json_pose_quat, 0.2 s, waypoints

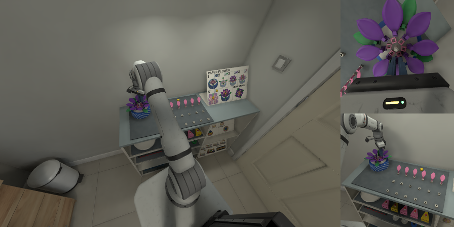R 721 -51 115, -1 2 -100, 84 54 0, 7. Camera -8 109 724, 58 -35 -73, -51 -86 0
{"arm": {"position": [0.721, -0.051, 0.115], "rotation": [0.008, -0.480, -0.877, -0.005], "gripper": 0.007}}

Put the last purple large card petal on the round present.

{"arm": {"position": [0.721, -0.051, 0.114], "gripper": 0.021}}
